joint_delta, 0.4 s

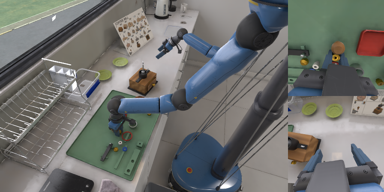R joints 6 8 95 19 -67 -29, 621 -206 1002, 61 24 -75, 36 -93 0, 94. L joints 28 23 60 0 -83 -23, 508 443 866, 0 0 -100, 9 -100 0, 24. Torso joints 822. Base. Camera 91 845 1737, 37 -59 -71, -84 -54 1

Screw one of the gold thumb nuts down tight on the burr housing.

L500498514500488500476 B500500500
